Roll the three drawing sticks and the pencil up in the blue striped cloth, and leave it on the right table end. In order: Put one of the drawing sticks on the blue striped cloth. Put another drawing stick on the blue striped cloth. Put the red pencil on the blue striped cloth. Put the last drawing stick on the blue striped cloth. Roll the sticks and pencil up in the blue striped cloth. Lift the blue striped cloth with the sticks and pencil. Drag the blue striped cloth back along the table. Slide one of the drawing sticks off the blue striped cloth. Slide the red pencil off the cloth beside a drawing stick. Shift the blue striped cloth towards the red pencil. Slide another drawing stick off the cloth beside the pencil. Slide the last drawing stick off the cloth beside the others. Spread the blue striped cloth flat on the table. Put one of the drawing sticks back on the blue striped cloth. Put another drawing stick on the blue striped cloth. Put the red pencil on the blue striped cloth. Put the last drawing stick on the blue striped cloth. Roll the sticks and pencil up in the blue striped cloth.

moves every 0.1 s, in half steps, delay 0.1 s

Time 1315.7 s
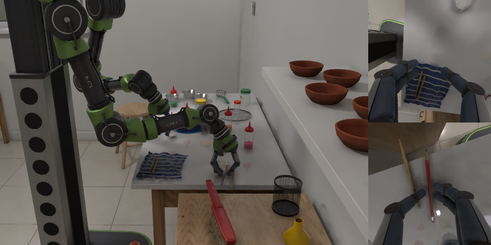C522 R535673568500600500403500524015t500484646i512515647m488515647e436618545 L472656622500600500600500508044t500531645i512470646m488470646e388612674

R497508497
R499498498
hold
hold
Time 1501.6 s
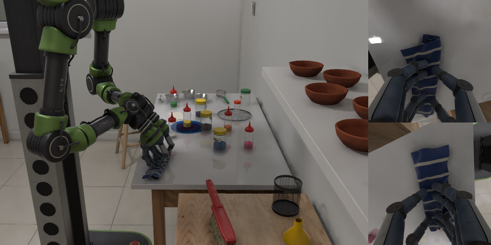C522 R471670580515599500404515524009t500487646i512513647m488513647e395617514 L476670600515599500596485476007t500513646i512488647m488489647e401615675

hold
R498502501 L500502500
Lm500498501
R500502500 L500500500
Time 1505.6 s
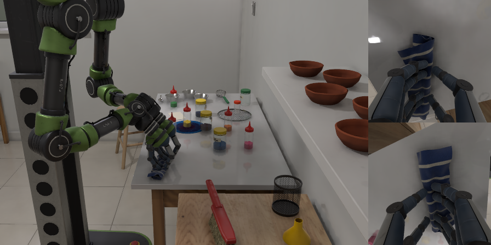C522 R477671579515599500404515524009t500487646i512512647m488512647e395618518 L482671599515599500596485476008t500513646i512488647m488488646e403617670

hold
hold
hold
hold
R498496501 L497498500
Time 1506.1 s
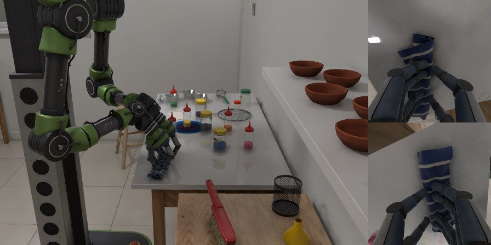C522 R477671579515599500404515524009t500487646i512513646m488513647e395618518 L482671599515599500596485476008t500513646i512488647m488488646e403617670

R496494501499500498500
R494492502 L493498501
R493494501 L491498502
R491494502 L490498503
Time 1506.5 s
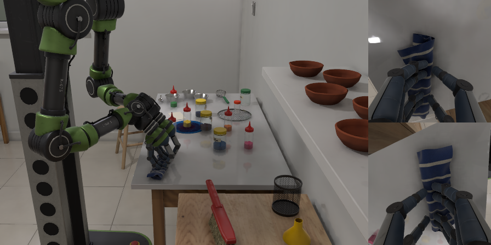C522 R476671579516599500404515524009t500487646i512513646m488513647e395618517 L482670599515599500596485476008t500513646i512488647m488488646e402617670

R491496502 L490498503
R488498502 L490498503
R487500503498498501500 L490498503
R487500503 L491500505
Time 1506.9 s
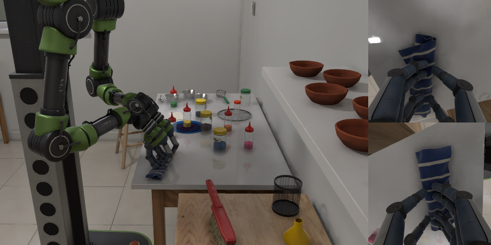C522 R475670579516599500404515524009t500487646i512513646m488513647e395617516 L480670600515599500596485476008t500513646i512488647m488488646e402616672

R488498505 L493500504
R490498503 L491500502
R487500503 L491500502
R487500503 L490500503
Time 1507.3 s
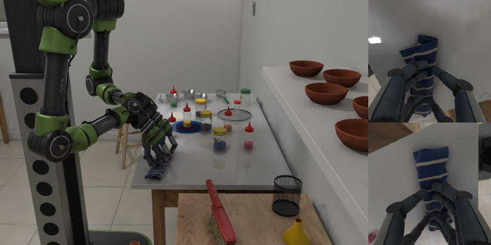C522 R473670580515599499404515523009t500487646i512513646m488513647e396617516 L479670600515599500596485476008t500513646i512488647m488488646e402616673

R488500505 L491500505
R490500503 L491500502
R490500503 L491500502
R491500502
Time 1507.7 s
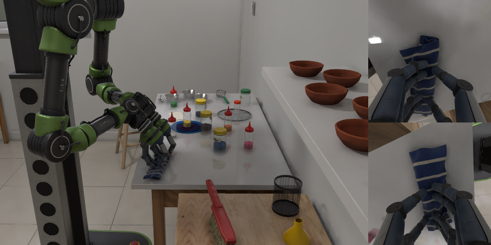C522 R471670581515599499404515523009t500487646i512513646m488513647e396617514 L477670601515599500596485476008t500513646i512488647m488488646e401616674

R493500501 L494498502
R496500501
hold
hold
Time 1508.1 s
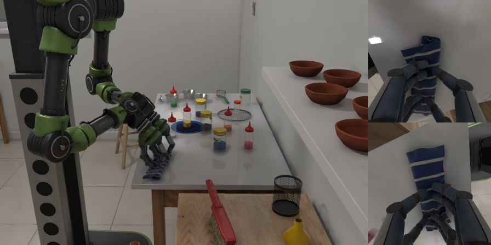C522 R470670581515599499404515523009t500487646i512513646m488513647e396617514 L477670601515599500596485476008t500513646i512488647m488488646e401615675

hold
R500500500502500499500
R497500500500500497500 L496500501
R494500499 L491500502500500497500
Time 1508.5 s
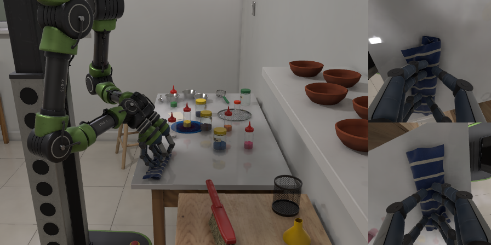C522 R470670581516599500404515523009t500487646i512513646m488513647e396617514 L476670601515599500596485476008t500513646i512488647m488488646e401615675

R492500499501500494500 L487500503499500496500
R493500501501500494500 L485500504501500494500
R493500501502500493500 L485500504499500493500
R493500501501502492500 L485500504499500493500
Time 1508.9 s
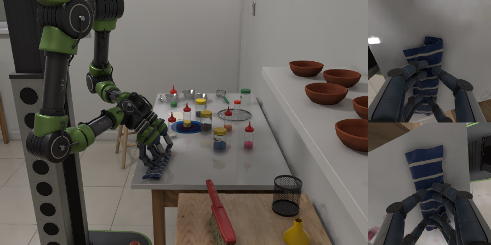C522 R469670581518598500404518523009t500487646i512513646m488513647e396616512 L474670601518598500596483476008t500513646i512488647m488488646e401614677

R492500499500502490500 L485502504500500490500
R489502499500500490500 L485502504501498489500
R489502499501500489500 L487504503500498487500
R490504498500500487500 L490504500500500487500
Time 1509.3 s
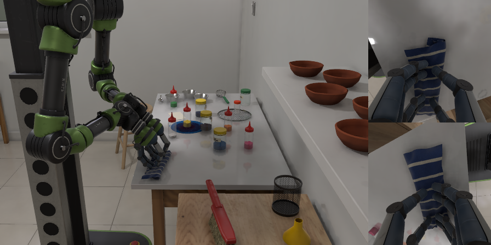C522 R467670581524597500406523524009t500487646i512513646m488513647e397616510 L472670602524597500595477477008t500513646i512488647m488488646e402613682

R492504499500500487500 L490504500500500487500
R494504499501500489500 L493504501501500489500
R496504498501500492500 L494502499501500492500
R497502500501500494500 L497502500501500494500
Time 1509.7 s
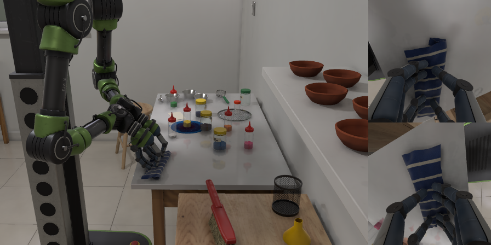C522 R466671581531595500408530524009t500487646i512513646m488513647e399615506 L471671602531595500593470477008t500513646i512488647m488488646e405612685

hold
L500500500499500498500
hold
hold
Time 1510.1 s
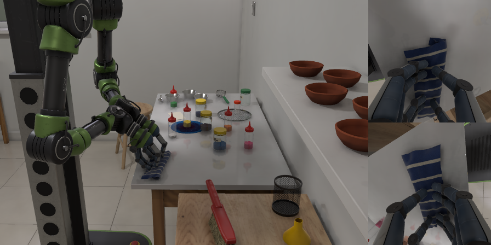C522 R466671581533594500408532524009t500487646i512513646m488513647e399615506 L471671602532595500592468477008t500513646i512488647m488488646e406612686

hold
hold
R499500498
hold
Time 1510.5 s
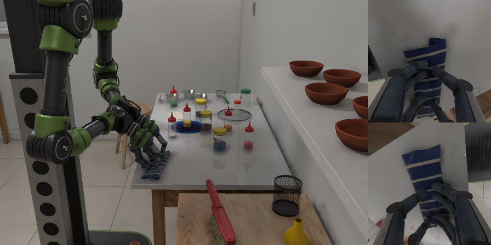C522 R466671581533594500408532524009t500487646i512513646m488513647e399615506 L471671602533595500592468477008t500513646i512488647m488488646e406612686

hold
R500502500
L500502500
hold
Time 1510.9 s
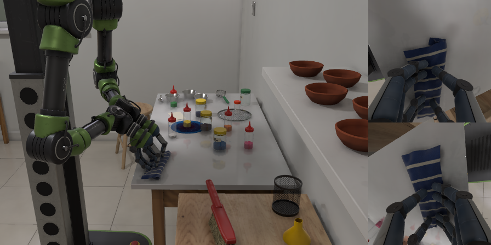C522 R466672581533594500408532524009t500487646i512513646m488513647e399615505 L471671602533595500592468477008t500513646i512488647m488488646e406612686

R500502500 L500504500
hold
hold
R500500500
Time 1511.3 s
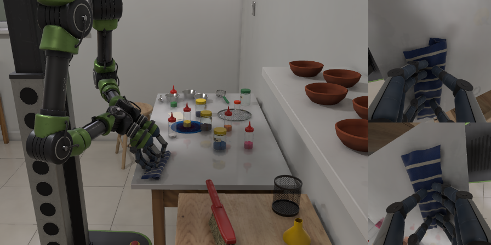C522 R466672581533594500408532524009t500487646i512513646m488513647e399615506 L471672602533595500592468477008t500513646i512488647m488488646e406612686

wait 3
R498500501
R496500501 L497500500
R494502502 L496502501
R491502502 L494502502
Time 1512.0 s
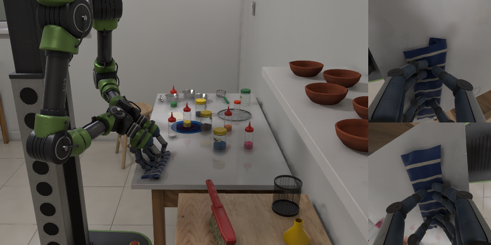C522 R466672581533594500408532524009t500487646i512513646m488513647e399615506 L471672602533595500592468477008t500513646i512488647m488488646e406612686

R491502502 L494502502
R491502502 L493502501m500499501
R491504502i500500501 L493504501
R490504500i500501501 L493504501
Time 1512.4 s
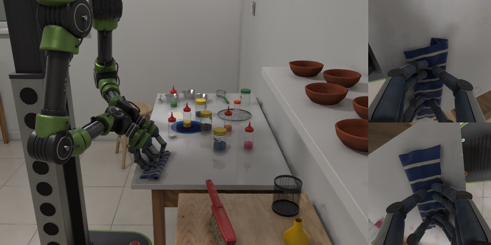C522 R465672581533594500408532524009t500487646i512512646m488513647e400615505 L470672603533595500592468477007t500513646i512488647m488489646e406612686

R490502500 L494502502
R491502502 L494502502
R491504502i500504502m500499500 L494504502m500497501
R491504502i500505502 L494504502t500501500
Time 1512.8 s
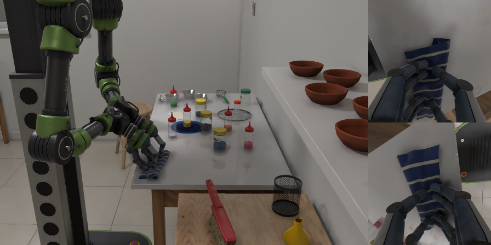C522 R463673582533594500408532524007t500487646i512509646m488512646e401615505 L469672603533595500592468477007t500513645i512488647m488490646e407612687

R491504502 L493504504m500496502
R491504502i500507502m500501500 L493502504
R491504502 L493504504m500495502
R490504503i500508503 L494504502
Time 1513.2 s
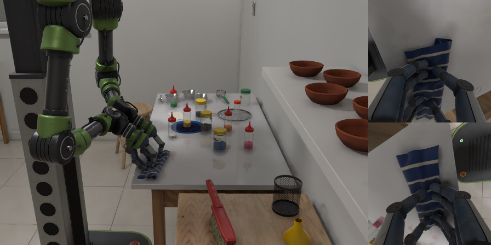C522 R462673582533594500408532524006t500487646i512509645m488511646e402615504 L468672603533595500592468477008t500514645i512488647m488490646e407611688

R491504502t500500499i500509503 L494504502t500499500m500494502
hold
Ri500510504m500501501 Lm500493502
hold
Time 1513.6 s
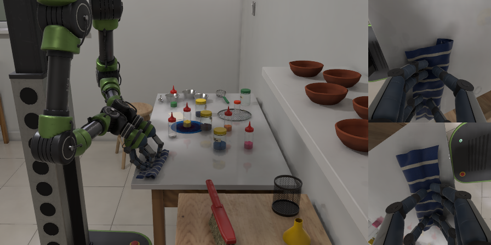C522 R461673582533594500408532524007t500487645i512509645m488512646e403615504 L467672603533594500592468477007t500514645i512488647m488490646e408611689

Ri500511504 Lm500493503
Rt500500501i500512504 Lm500493503
Rm500502501 Lm500492503
Ri500513505
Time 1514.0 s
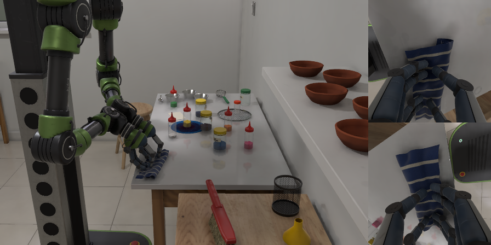C522 R460673582533594500408532524007t500487645i512510645m488511646e403615504 L467672603533594500592468477007t500513645i512488647m488489646e408611689

hold
Ri500513505 Lm500491503
Ri500514504
hold
Ri500515504m500502500 Lm500490503
hold
Ri500515505
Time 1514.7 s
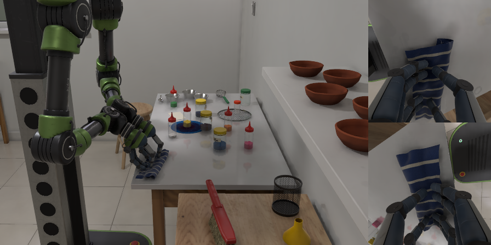C522 R460672582533594500408532524008t500487646i512511646m488512647e403615504 L467672603533594500592468477007t500513645i512488647m488489646e408611689

Ri500515505
Ri500516505
Lm500490504
hold
